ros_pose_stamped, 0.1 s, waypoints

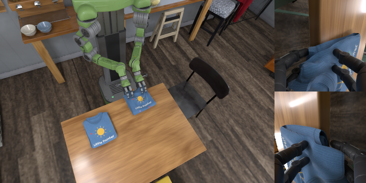R 453 -54 -1, 74 1 -67, -67 0 -74, 41, tips 18 -30 147, 18 27 146, -18 26 146, -18 -30 147. L 454 73 0, 74 0 -67, 67 0 74, 45, tips 19 32 148, 18 -29 147, -18 -29 147, -18 32 147. Base. Camera 1042 -340 1205, -43 26 -86, 43 90 6
right_pose: {position: {x: 0.4531, y: -0.0543, z: -0.0007}, orientation: {x: -0.648, y: 0.644, z: -0.286, w: 0.288}}
right_gripper: {position: 0.0406}
right_thumb: {thumb_x: 0.0185, thumb_y: -0.0298, thumb_z: 0.1467}
right_index: {index_x: 0.0184, index_y: 0.0268, index_z: 0.1460}
right_middle: {middle_x: -0.0184, middle_y: 0.0264, middle_z: 0.1461}
right_ring: {ring_x: -0.0184, ring_y: -0.0300, ring_z: 0.1466}
left_pose: {position: {x: 0.4539, y: 0.0733, z: -0.0004}, orientation: {x: 0.645, y: 0.647, z: 0.289, w: 0.286}}
left_gripper: {position: 0.0446}
left_thumb: {thumb_x: 0.0185, thumb_y: 0.0315, thumb_z: 0.1477}
left_index: {index_x: 0.0184, index_y: -0.0291, index_z: 0.1467}
left_middle: {middle_x: -0.0184, middle_y: -0.0291, middle_z: 0.1469}
left_ring: {ring_x: -0.0184, ring_y: 0.0321, ring_z: 0.1473}
base: {forward: 0.0000, left: 0.0000, turn_left: 0.000}

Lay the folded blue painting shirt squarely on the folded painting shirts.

right_pose: {position: {x: 0.4503, y: -0.0538, z: 0.0007}, orientation: {x: -0.644, y: 0.640, z: -0.296, w: 0.298}}
right_gripper: {position: 0.0003}
right_thumb: {thumb_x: 0.0185, thumb_y: -0.0111, thumb_z: 0.1423}
right_index: {index_x: 0.0184, index_y: 0.0052, index_z: 0.1408}
right_middle: {middle_x: -0.0184, middle_y: 0.0048, middle_z: 0.1405}
right_ring: {ring_x: -0.0184, ring_y: -0.0058, ring_z: 0.1408}
left_pose: {position: {x: 0.4507, y: 0.0732, z: 0.0006}, orientation: {x: 0.640, y: 0.642, z: 0.300, w: 0.297}}
left_gripper: {position: 0.0068}
left_thumb: {thumb_x: 0.0185, thumb_y: 0.0128, thumb_z: 0.1421}
left_index: {index_x: 0.0184, index_y: -0.0075, index_z: 0.1402}
left_middle: {middle_x: -0.0184, middle_y: -0.0073, middle_z: 0.1403}
left_ring: {ring_x: -0.0184, ring_y: 0.0086, ring_z: 0.1407}
